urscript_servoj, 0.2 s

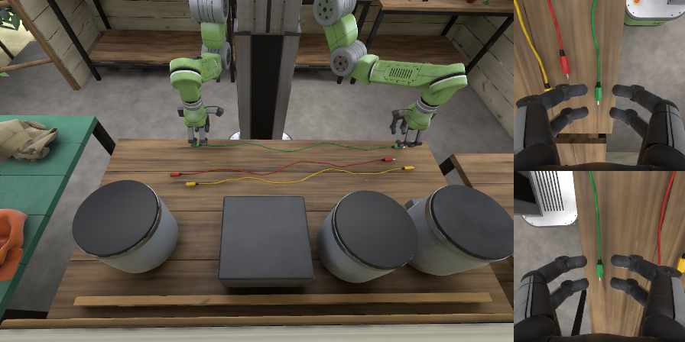R joints 10 4 -18 132 106 164 96, 368 -250 54, 0 0 -100, 100 -2 0, 30, tips 18 -23 131, 18 23 131, -18 23 131, -18 -23 130. L joints 43 0 26 84 124 143 79, 379 474 52, 0 0 -100, -100 2 0, 31, tips 18 24 131, 18 -23 130, -18 -23 130, -18 23 130. Torso joints 747. Base. Camera 943 -81 709, -55 3 -84, 2 100 2
servoj([0.1791, 0.0710, -0.3177, 2.3068, 1.8421, 2.8628, 1.6807]) # right
rq_move(195) # right
set_thumb([0.018, -0.023, 0.131]) # right
set_index([0.018, 0.023, 0.131]) # right
set_middle([-0.018, 0.023, 0.131]) # right
set_ring([-0.018, -0.023, 0.130]) # right
servoj([0.7458, 0.0052, 0.4575, 1.4659, 2.1558, 2.5015, 1.3868]) # left
rq_move(193) # left
set_thumb([0.018, 0.024, 0.131]) # left
set_index([0.018, -0.023, 0.130]) # left
set_middle([-0.018, -0.023, 0.130]) # left
set_ring([-0.018, 0.023, 0.130]) # left
set_torso([0.747])
set_base([0.000, 0.000, 0.0000])

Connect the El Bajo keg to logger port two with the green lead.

servoj([0.1810, 0.0726, -0.3177, 2.3111, 1.8240, 2.8809, 1.6622]) # right
set_ring([-0.018, -0.023, 0.131]) # right
servoj([0.7461, -0.0003, 0.4739, 1.4677, 2.1363, 2.5259, 1.3669]) # left
rq_move(194) # left
set_torso([0.727])
set_base([0.000, 0.000, 0.0001])
